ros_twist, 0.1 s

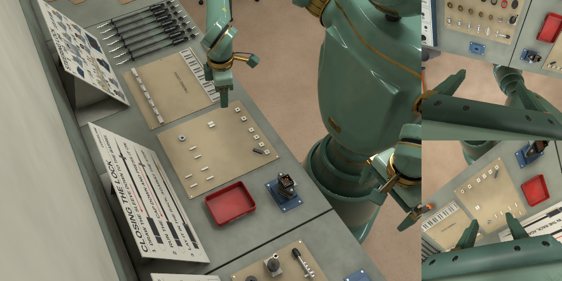R 461 -158 1059, -1 1 -100, 33 94 1, 60. L 336 332 1140, 0 0 -100, 0 -100 0, 110. Base. Camera 793 515 1919, -22 -52 -82, -89 45 -5

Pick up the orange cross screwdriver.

right_twist: {linear: {x: -0.108, y: -0.261, z: -0.057}, angular: {x: -0.04, y: 0.06, z: -1.13}}
right_gripper: {position: 0.060}
left_twist: {linear: {x: 0.000, y: 0.000, z: 0.000}, angular: {x: 0.00, y: 0.00, z: 0.00}}
left_gripper: {position: 0.110}
cmd_vel: {linear: {x: 0.000, y: 0.000}, angular: {z: 0.00}}
